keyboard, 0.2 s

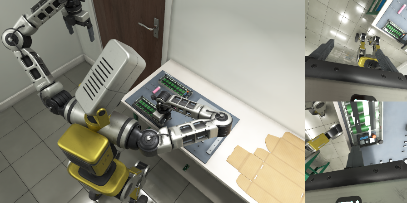R 68 1021 621, 0 100 0, 67 0 75, 0. L -324 628 854, 0 100 0, 90 0 -44, 110. Base. Camera 1076, 1 80 60, 100 -2 0

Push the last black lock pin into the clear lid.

R> f7
